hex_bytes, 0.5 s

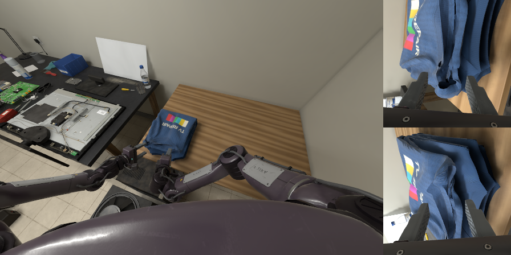R -123 682 301, 6 53 84, -13 84 -52, 50. L -279 684 338, 43 52 74, -12 85 -52, 52. Base. Head -5 54. Camera 801, 0 81 59, 100 0 0

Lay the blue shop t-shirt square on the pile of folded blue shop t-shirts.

7F26787FF5B07FC868AB480C7BC8158047F1818C98800800800800800
